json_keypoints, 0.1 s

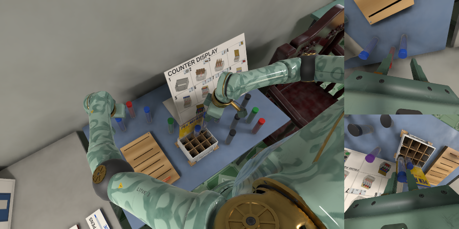R 372 -15 186, 16 11 -98, -54 84 0, 24. L 605 278 140, 28 -19 -94, 55 83 0, 50. Base. Camera 103 323 893, 43 -27 -86, -56 -83 -2
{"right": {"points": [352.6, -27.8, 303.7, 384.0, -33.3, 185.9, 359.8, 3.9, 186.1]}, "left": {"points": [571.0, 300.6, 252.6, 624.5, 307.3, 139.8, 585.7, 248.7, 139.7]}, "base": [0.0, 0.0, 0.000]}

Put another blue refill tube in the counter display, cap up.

{"right": {"points": [353.0, -27.7, 297.3, 377.8, -23.0, 179.6, 366.9, -6.2, 179.6]}, "left": {"points": [571.5, 302.0, 244.0, 625.0, 308.8, 131.2, 586.2, 250.2, 131.2]}, "base": [0.1, -0.1, 0.000]}
